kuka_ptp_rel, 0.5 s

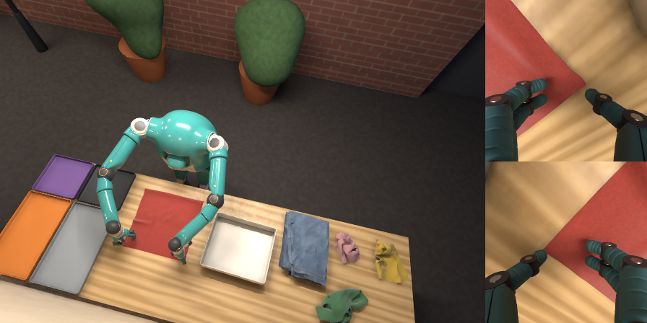R joints 91 38 -77 55 -94 77 81, 635 -170 833, 7 0 -100, -71 70 -5, 50, tips 0 -34 145, 12 33 147, -12 33 146. L joints 93 38 -79 53 -91 76 80, 639 173 837, 7 0 -100, 70 71 5, 50, tips 0 34 145, 12 -33 147, -12 -33 147. Torso joints 456. Base. Camera 837 501 2483, -48 -7 -87, -23 97 5

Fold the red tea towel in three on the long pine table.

R: PTP_REL {A1 -1.11, A2 -2.57, A3 1.06, A4 -6.23, A5 1.89, A6 -0.57, A7 -4.55}
L: PTP_REL {A1 -1.74, A2 -0.82, A3 0.96, A4 -2.74, A5 1.53, A6 -0.90, A7 -3.24}
L: GRIP(49.8)
